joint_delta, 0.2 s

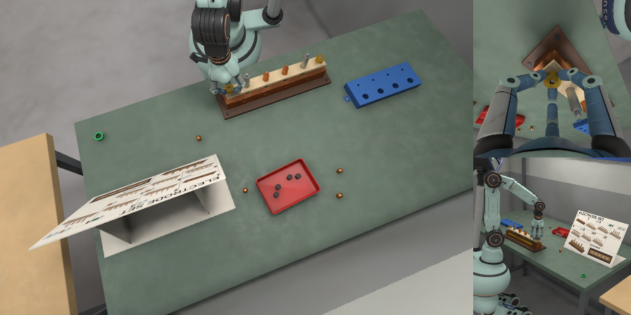R joints 15 -14 131 10 55 -138, 264 -44 96, -2 10 -99, -46 88 10, 24, tips 0 -19 146, 17 10 147, -17 11 146. Torso joints 166. Base. Camera 717 -91 760, -30 4 -95, 19 98 -2

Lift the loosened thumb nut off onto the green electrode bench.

R502497497500504474485t500513494i483491491m514490493 B500500500
